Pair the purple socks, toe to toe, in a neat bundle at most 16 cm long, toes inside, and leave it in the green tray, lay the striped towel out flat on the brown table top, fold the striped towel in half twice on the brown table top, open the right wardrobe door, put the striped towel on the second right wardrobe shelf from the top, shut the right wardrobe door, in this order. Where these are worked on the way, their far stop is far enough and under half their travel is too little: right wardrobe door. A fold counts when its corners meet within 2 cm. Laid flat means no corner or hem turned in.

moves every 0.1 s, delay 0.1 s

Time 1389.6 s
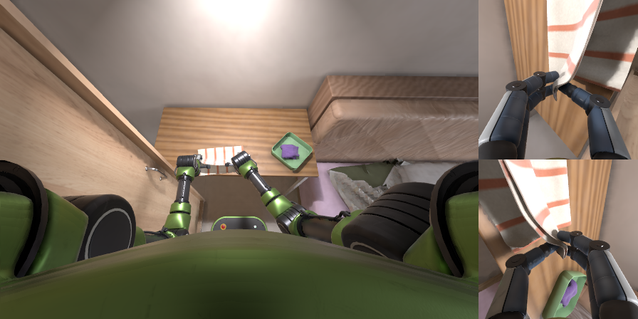C566 R497730352500571570500430571000t500494641i512507644m488506644e543654255 L436729349500571571500571429000t500505641i512493644m488493644e440655238 E500566

R499480516 L499480518
R500482516 L500481518
R500483516 L501482519
R499484517 L500484519
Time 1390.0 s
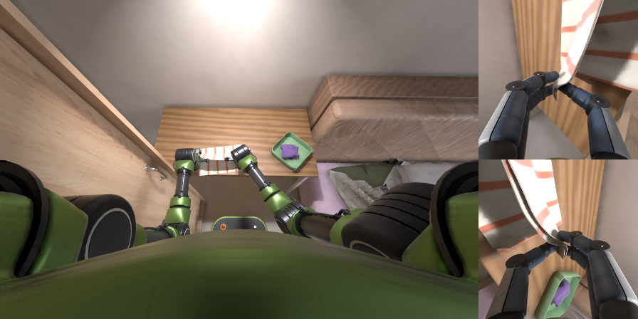C566 R497724357500571570500430571000t500494641i512507644m488506644e542653258 L436723354500571571500571429000t500505641i512493644m488493644e440655242 E500566

R499484518 L499485520
R500487518 L499488520
R500488519 L498489522
R500490520 L499491525
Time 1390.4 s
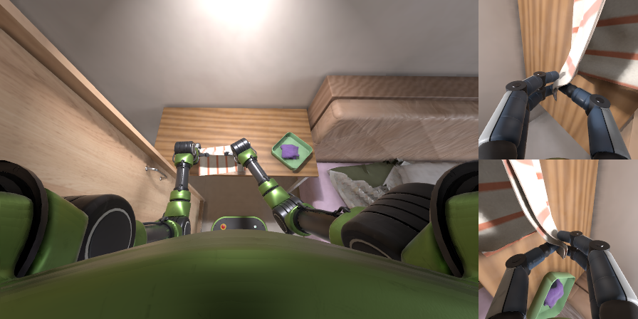C566 R497720363500571571500429571000t500494641i512507644m488506644e540653262 L435719361500571571500571429000t500505641i512493644m488493644e440655248 E500566

R500491521 L499491528
R499492523 L500493529
R499493525 L501493530
R498493528 L501493531
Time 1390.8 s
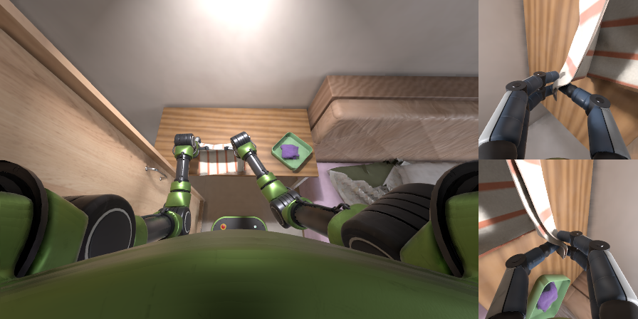C566 R496717370500571571500429571000t500494641i512507644m488506644e538651267 L435717370500571571500571429000t500505641i512493644m488493644e439654256 E500566

R498493529 L500493532
R498493529 L499494532
R498493529 L499494531
R499494528 L498494529
